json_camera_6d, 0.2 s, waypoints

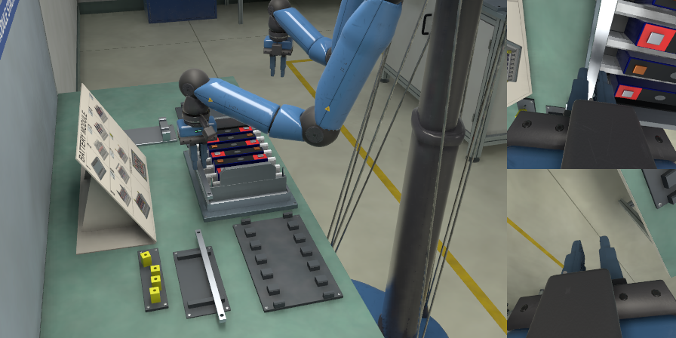R 85 -338 2011, 0 85 53, -98 -10 16, 24. L -143 -16 1507, 0 85 53, 97 -13 22, 13. Base. Camera 895, 0 -85 -53
{"right": {"position": [0.085, -0.338, 2.011], "rotation": [-0.190, 0.517, -0.834, -0.982, -0.102, 0.161], "gripper": 0.024}, "left": {"position": [-0.143, -0.016, 1.507], "rotation": [-0.253, -0.509, 0.823, 0.967, -0.133, 0.216], "gripper": 0.013}, "base": [0.000, 0.000, 0.000]}

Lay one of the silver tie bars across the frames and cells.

{"right": {"position": [0.085, -0.338, 2.011], "rotation": [-0.190, 0.517, -0.835, -0.982, -0.102, 0.161], "gripper": 0.024}, "left": {"position": [-0.143, -0.052, 1.545], "rotation": [-0.253, -0.513, 0.820, 0.968, -0.134, 0.214], "gripper": 0.006}, "base": [0.000, 0.000, -0.001]}
